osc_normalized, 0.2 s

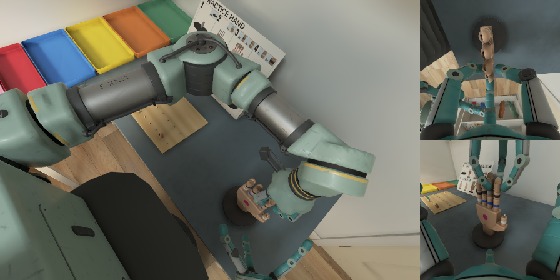R 357 -147 164, 76 64 0, 56 -66 -50, 142, tips 0 -109 127, 96 55 129, -96 55 129. L 420 -116 205, 0 0 -100, 92 39 -1, 23, tips 0 20 147, 17 -10 147, -17 -10 147. Base. Camera 199 -54 690, 38 29 -88, 75 -65 11

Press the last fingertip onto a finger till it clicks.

[0.000, 0.000, 0.000, 0.000, 0.000, 0.000, -1.00, 0.000, 0.000, 0.000, 0.000, 0.000, 0.000, 0.000, 0.000, 0.000, 0.004, 0.001, 0.042, 0.002, 0.002, 0.014, 0.63, 0.000, 0.006, 0.000, 0.011, -0.004, -0.002, -0.006, -0.005, 0.000, 0.000, 0.000, 0.000]
